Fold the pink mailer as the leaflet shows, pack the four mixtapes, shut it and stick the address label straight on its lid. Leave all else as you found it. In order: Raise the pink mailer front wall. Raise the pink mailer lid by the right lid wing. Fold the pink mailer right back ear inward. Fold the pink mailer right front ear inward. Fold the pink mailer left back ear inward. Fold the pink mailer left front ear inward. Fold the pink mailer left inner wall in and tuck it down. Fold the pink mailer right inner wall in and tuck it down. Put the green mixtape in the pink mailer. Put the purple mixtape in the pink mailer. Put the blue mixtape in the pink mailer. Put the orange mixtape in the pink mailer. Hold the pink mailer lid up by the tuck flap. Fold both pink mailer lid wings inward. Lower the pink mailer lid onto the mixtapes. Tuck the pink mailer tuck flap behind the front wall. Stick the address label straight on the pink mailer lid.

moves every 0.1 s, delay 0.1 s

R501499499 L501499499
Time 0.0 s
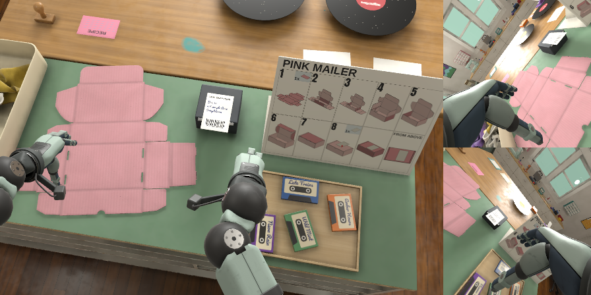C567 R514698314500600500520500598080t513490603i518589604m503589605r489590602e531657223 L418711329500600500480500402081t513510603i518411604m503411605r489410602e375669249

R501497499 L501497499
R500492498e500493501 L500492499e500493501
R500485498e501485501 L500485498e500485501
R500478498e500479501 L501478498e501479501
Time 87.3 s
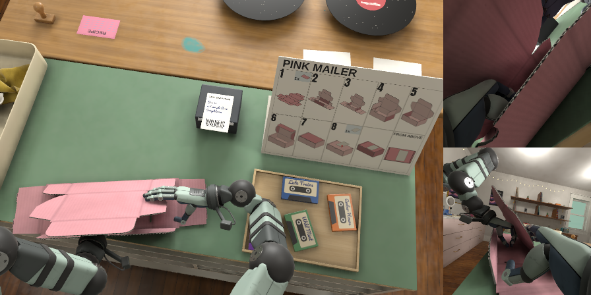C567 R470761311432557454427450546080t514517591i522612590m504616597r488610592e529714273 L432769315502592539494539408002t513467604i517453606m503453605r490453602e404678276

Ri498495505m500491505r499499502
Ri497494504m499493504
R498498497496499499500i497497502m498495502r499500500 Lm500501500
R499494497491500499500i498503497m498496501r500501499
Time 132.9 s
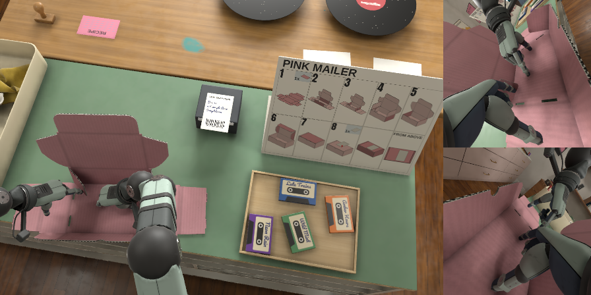C567 R434771320501600500401501511061t513490603i513590603m505537562r492534555e476676274 L400766321500600500419500441060t512510603i514411603m505464563r491466556e342678264

Ri500492502 L501500501i499504501
Ri501490503 Li500505501
Ri501489503 Li500505501
Ri501487504 L500500500i500504501
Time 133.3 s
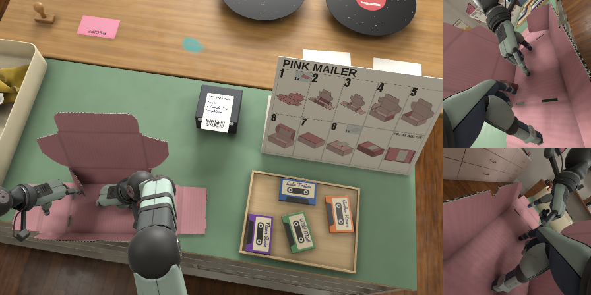C567 R434771320500600500401500511061t513489603i513589603m505537562r492534555e476676274 L400766322500600500419500441058t512510603i513417604m505464563r491466556e342678264

Ri501486504 Li500503501
Ri501486503 Li500503501
Li500503501
hold
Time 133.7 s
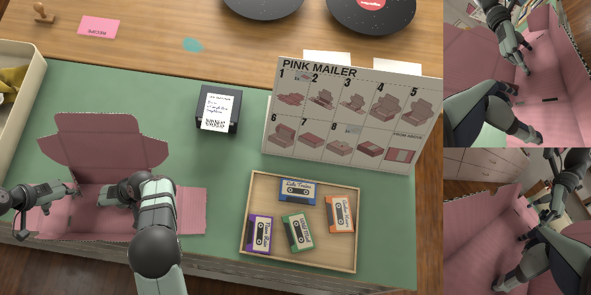C567 R434771320500600500401500511060t513490603i513587604m505537562r492534555e476676275 L400766322500600500419500441055t512511603i513422606m505464563r491466556e342678264

hold
Ri500488503
Li501499500
Li501498500
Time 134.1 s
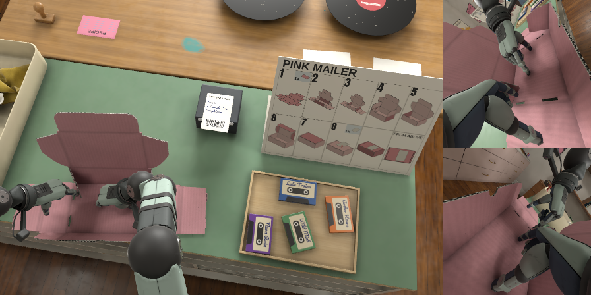C567 R434771320499600500401499511059t513490603i513587604m505537562r492534555e477676275 L400766322500600500419500441054t512511603i513424606m505464563r491466556e342678264

Rt499504500
hold
Li500498499
Li500497499
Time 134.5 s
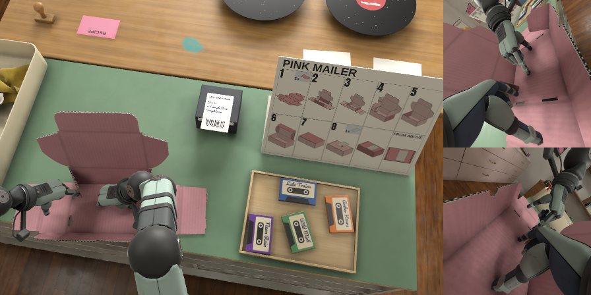C567 R434771320499600500401499511059t513490602i513587604m505537562r492534555e477676275 L400766322500600500419500441055t512511603i514422606m505464563r491466556e342678264

hold
hold
Rt500504501
hold
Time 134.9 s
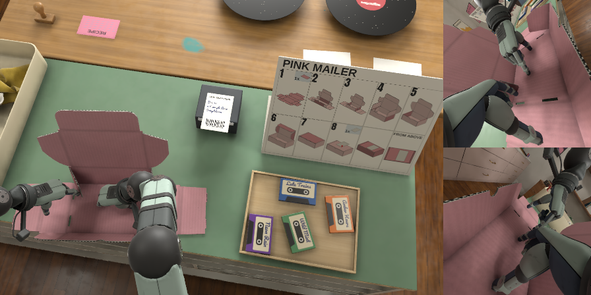C567 R434771320499600500401499511059t513490602i513586605m505537562r492534555e477676275 L400766322500600500419500441056t512511603i513421606m505464563r491466556e342678264

Ri501488502
hold
Li499500500
hold
Ri501488503
L501500500
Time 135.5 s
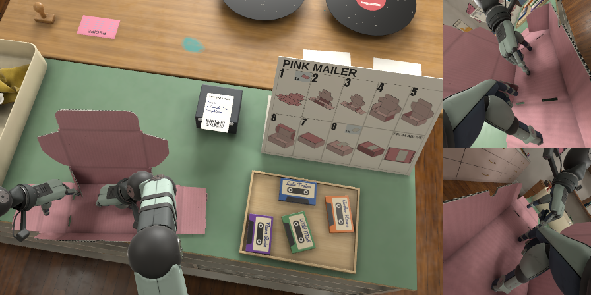C567 R434771320499600500401499511059t513490602i513586604m505537562r492534555e477676275 L400766322500600500419500441056t512511603i513421606m505464563r491466556e342678264

hold
Li501500500
hold
hold
hold
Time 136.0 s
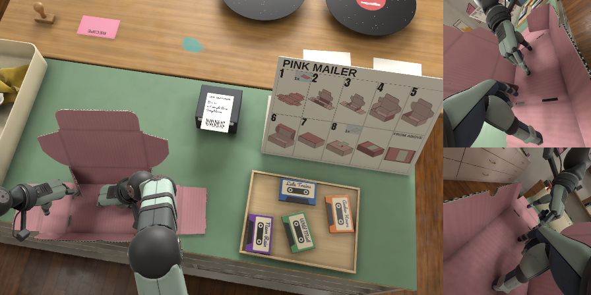C567 R434771320499600500401499511059t513490603i513586605m505537562r492534555e477676275 L400766322500600500419500441055t512511603i513422606m505464563r491466556e342678264

hold
L503500501
L506500503
L508500504
L508500504
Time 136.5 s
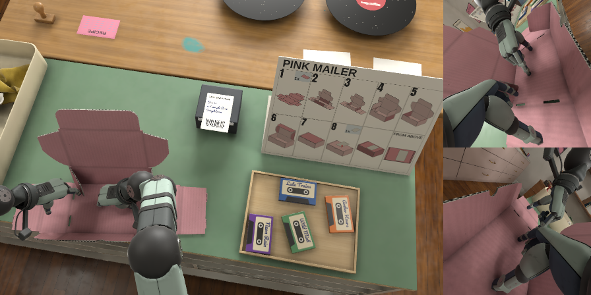C567 R434771320499600500401499511058t513490603i513586605m505537562r492534555e477676275 L401767323500600500419500441055t512511603i513422606m505464563r491466556e343678265

hold
hold
hold
Li499500500
hold
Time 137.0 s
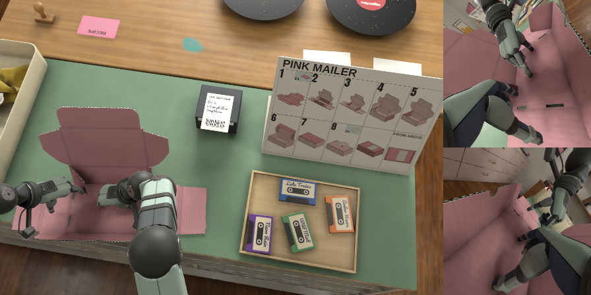C567 R434771320499600500401499511058t513490603i513586605m505537562r492534555e477676275 L402767324500600500419500441055t512511603i513422606m505464563r491466556e344678266

hold
L501500500i500499500
hold
hold
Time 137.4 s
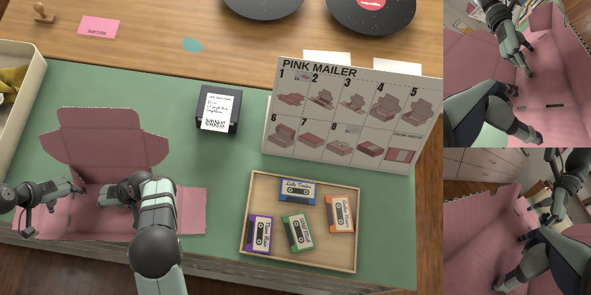C567 R434771320499600500401499511058t513490603i513586605m505537562r492534555e477676275 L402767324500600500419500441055t512511603i513423606m505464563r491466556e344678266

hold
Li500498500
hold
hold
hold
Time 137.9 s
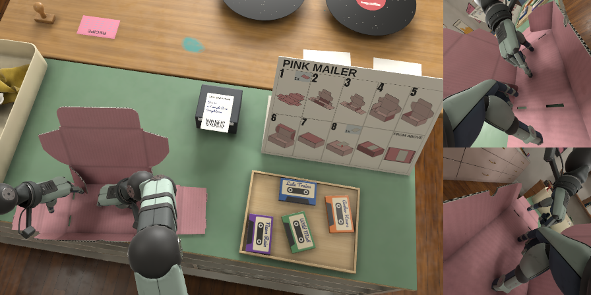C567 R434771320499600500401499511058t513490603i513586605m505537562r492534555e477676275 L402767324500600500419500441055t512511603i513422606m505464563r491466556e344678266

Li500498499
Li500497499
hold
hold
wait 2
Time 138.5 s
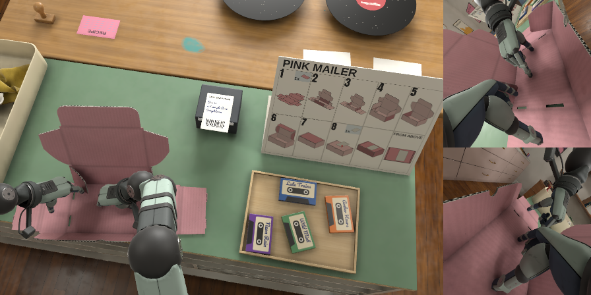C567 R434771320499600500401499511058t513490603i513586605m505537562r492534555e477676275 L402767324500600500419500441056t512511603i514421606m505464563r491466556e344678266

hold
Li501499500
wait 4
Li500500501
Rt499504500
hold
L499499499i499499499
L492496496500502500500i499498499
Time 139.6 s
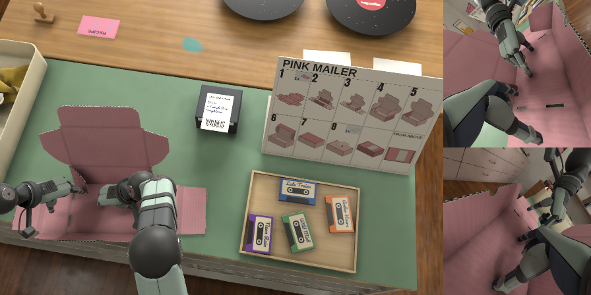C567 R434771320499600500401499511058t513491602i513586605m505537562r492534555e477676275 L402767324500600500419500441055t512511603i514422607m505464563r491466556e344678266

L484492493500505500500i499496498
L475488489500507500500i500496499
L468484486500508500500i500495499e476497476
L462477481501511499500i500493499
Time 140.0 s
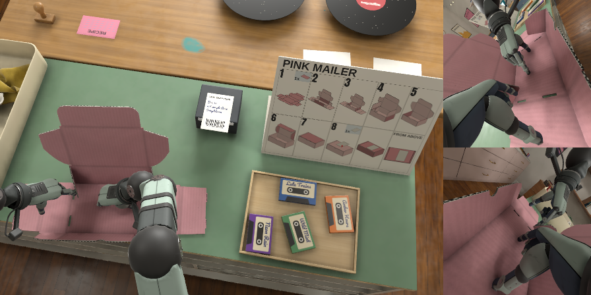C567 R434771320499600500401499511058t513491602i513586605m505537562r492534555e477676275 L394763320500600500415500447057t512511603i513418605m505464563r491466556e336677258

L462473476501513497500i500494499
L464476469501514497500i500496499
L470484462501514497500
L478495453501514496500
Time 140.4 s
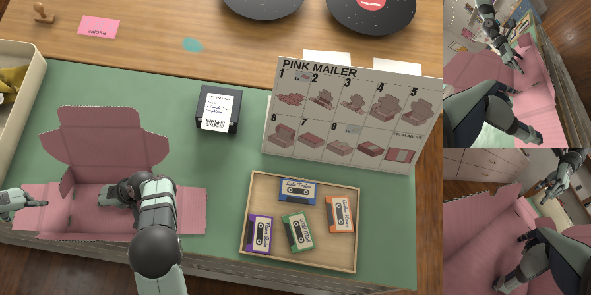C567 R434771320499600500401499511058t513491602i513586605m505537562r492534555e477676275 L378753309505600502407505464060t512510603i513411604m505464563r491466556e324676241

L486505451501513495500
Rt500503501 L495515462501512496500e484518478
L503522478500509497500
Ri501489502 L507527489499506498500
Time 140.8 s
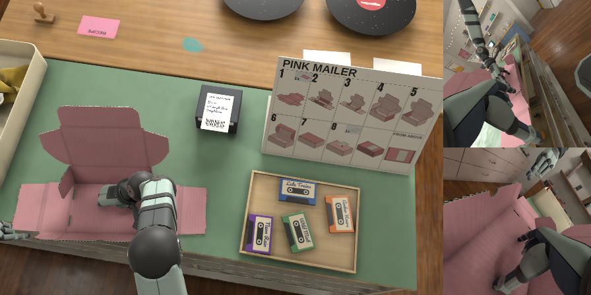C567 R434771320499600500401499511058t512491602i512585605m505537562r492534555e477676275 L373756292512599503402512482060t512510603i513411604m505464563r491466556e317683231

L507524494500504499500
L505514497
hold
Rt500503500
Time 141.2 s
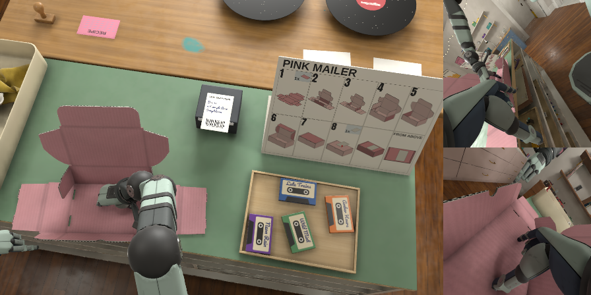C567 R434771320499600500401499511057t513491603i513585605m505537562r492534555e477676275 L376764290514599502402514486060t512510603i513411604m505464563r491466556e317685234

hold
hold
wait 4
L502504506
L503509513
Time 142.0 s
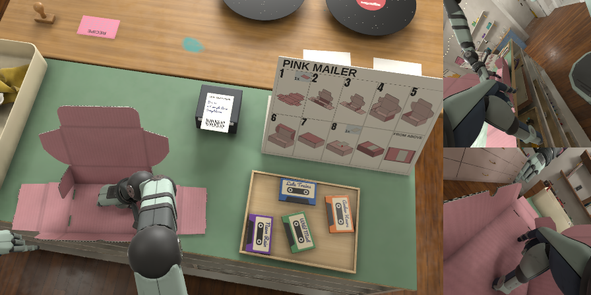C567 R434771320499600500401499511057t513491602i513586605m505537562r492534555e477676275 L376764290514599502402514486060t512510603i513411604m505464563r491466556e318685235

L504509518
L504507519500501500500
L503502517500502501500
L501498515500504502500
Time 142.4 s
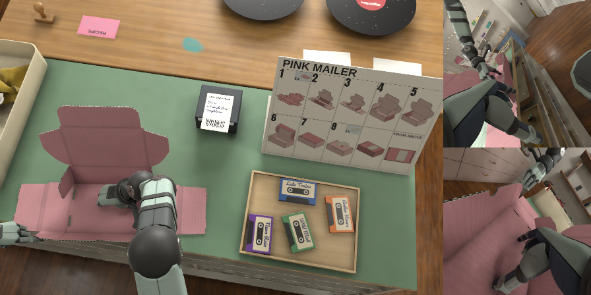C567 R434771320499600500401499511057t513491602i513586605m505537562r492534555e477676275 L377768297513599502402513487060t512510603i513411604m505464563r491466556e322684244

L502497516500505503500
L503499518500505503500
L504499520500506503500
L506499520500507503500
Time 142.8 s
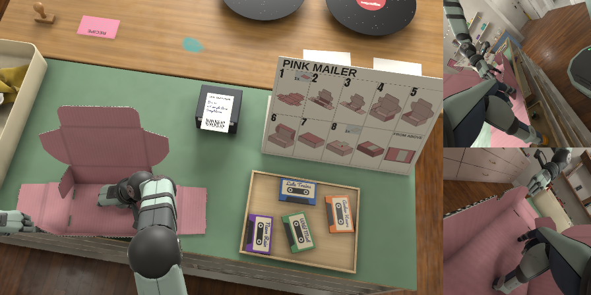C567 R434771320499600500401499511057t513491602i513585605m505537562r492534555e477676275 L377767304510600501401510495060t512510603i513411604m505464563r491466556e328682252

L510499519500507503500
L514499518500508502500
L517499515500510502500i499499499
L519498512501510502500
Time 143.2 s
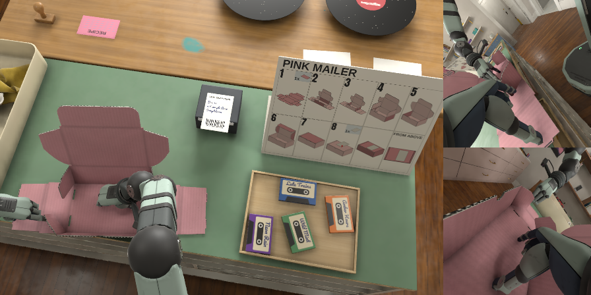C567 R434771320499600500401499511057t513491602i513585605m505537562r492534555e477676275 L381767313506600499400506507060t512510603i513412604m505464563r491466556e337681262

Rt501503500 L521498509501511502500i499498499
L521498506500511502500i499496498
L521498504500511503500i499494498
L520499502501510503500
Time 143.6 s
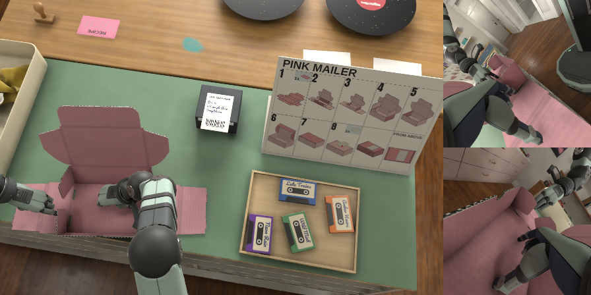C567 R434771320499600500401499511057t513491602i513585605m505537562r492534555e477676275 L390766316503600499403503523059t512510603i512414605m505464563r491466556e346681269

L519500498501509502500i499494497
L517501495501508501500i500496498
L514500493500506500500
L511499492500503500500
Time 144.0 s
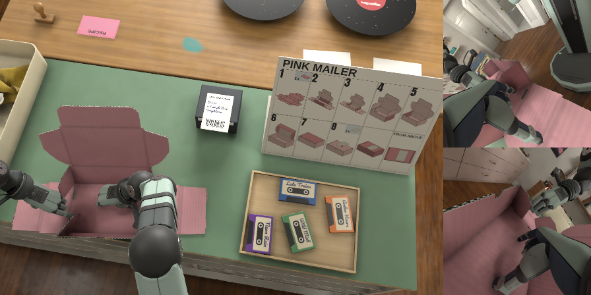C567 R434771320499600500401499511057t513491602i513586605m505537562r492534555e477676275 L397767315500600500406500535060t512510603i512412604m505464563r491466556e352679272

L507499493
L504500494i500495498
L502500496i501494498
hold
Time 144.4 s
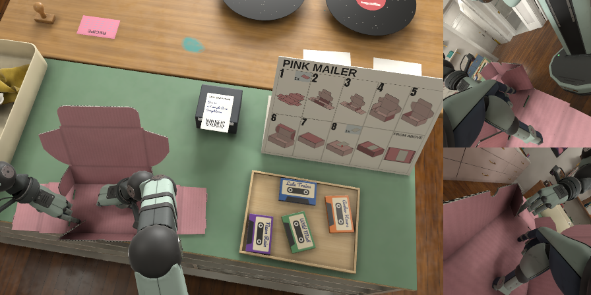C567 R434771320499600500401499511057t513491602i513585605m505537562r492534555e477676275 L399767313500600500407500537060t512510603i512412604m505464563r491466556e352678271

Rt501503501
hold
Li500499499
Li501500500
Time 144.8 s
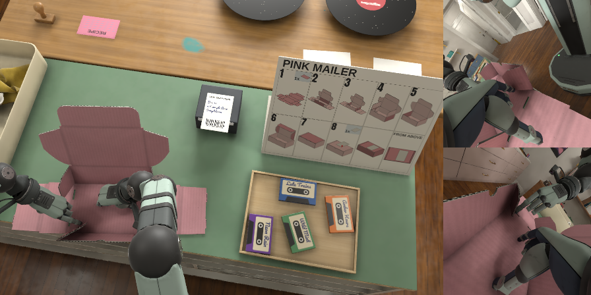C567 R434771320499600500401499511057t513491602i513585605m505537562r492534555e477676275 L399767313500600500407500537062t512510603i513408602m505464563r491466556e352678271

Li501501500
Rt502502500 Li501501501
Li500502501
hold
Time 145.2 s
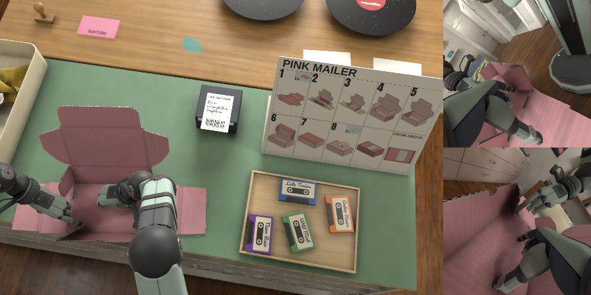C567 R434771320499600500401499511057t513491602i513585605m505537562r492534555e477676275 L399766313500600500407500537062t512510603i513409603m505464563r491466556e352678271

Li500502501
hold
hold
hold
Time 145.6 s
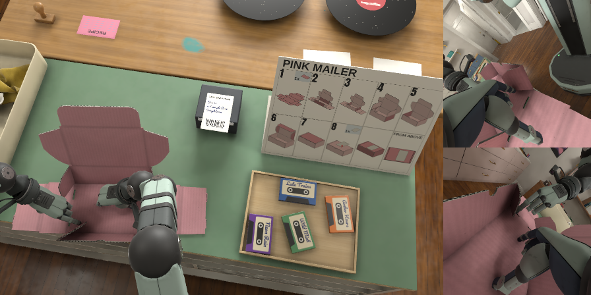C567 R434771320499600500401499511057t513491602i513585605m505537562r492534555e477676275 L399767313500600500407500537061t512510603i513411604m505464563r491466556e352678271

hold
hold
hold
Rt503502500
hold
Rt503502501
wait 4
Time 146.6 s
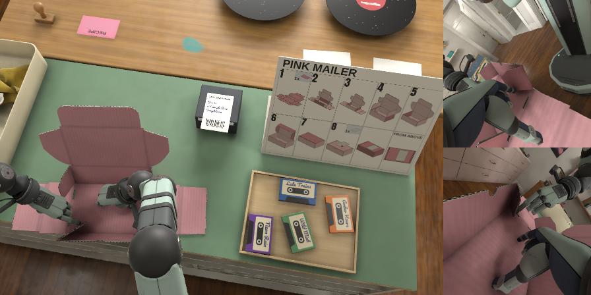C567 R434771320499600500401499511057t514491602i513585605m505537562r492534555e477676275 L399767313500600500407500537060t512510603i513412604m505464563r491466556e352678271

hold
hold
hold
hold
hold
Li501500500
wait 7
Li500499499
hold
hold
Ri500490502
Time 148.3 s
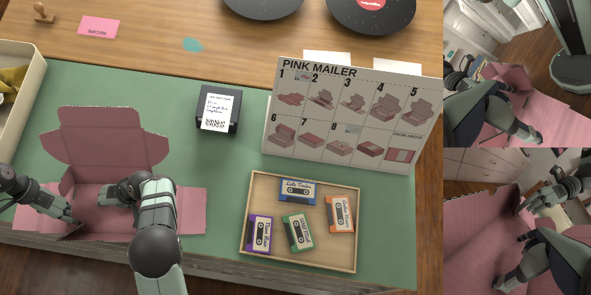C567 R434771320499600500401499511057t514491602i513585605m505537562r492534555e477676275 L399767313500600500407500537060t512510603i513411603m505464563r491466556e352678271

hold
Li500502500
Li500503501
Li500505501
Li500505502
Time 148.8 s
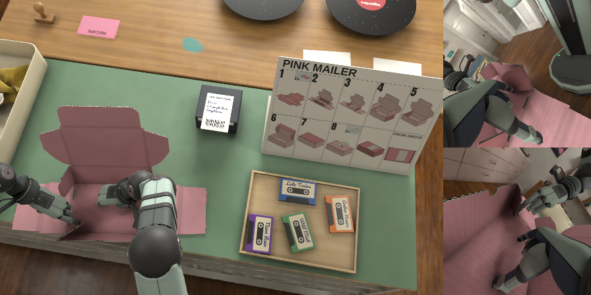C567 R434771320499600500401499511057t514492602i513585605m505537562r492534555e477676275 L399767313500600500407500537059t512510603i513415604m505464563r491466556e352678271

Li500505502
Li500505501
L500500500i500504501
L493497505500499500500
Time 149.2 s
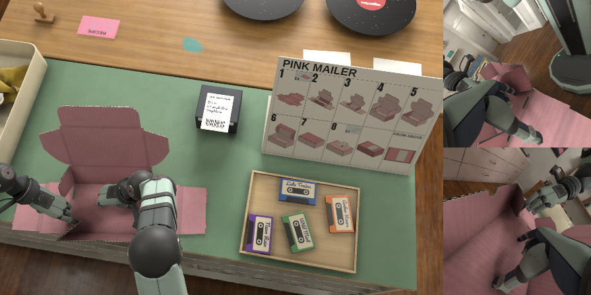C567 R434771320499600500401499511057t514492602i513585605m505537562r492534555e477676275 L399767313500600500407500537055t512511603i513421606m505464563r491466556e352678271

L484494511500496500500
L480487513500494500500i500496499
L480481511500492500500i500491498
L483472507500490501500i500490498
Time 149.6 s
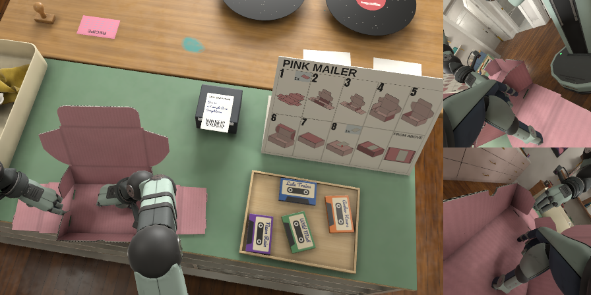C567 R434771320499600500401499511057t514492602i513585605m505537562r492534555e477676275 L391761318501600500404501529057t512511603i513418605m505464563r491466556e348678269

L485464502500488501500e485488481
L491471500500490500500
L497487500
hold
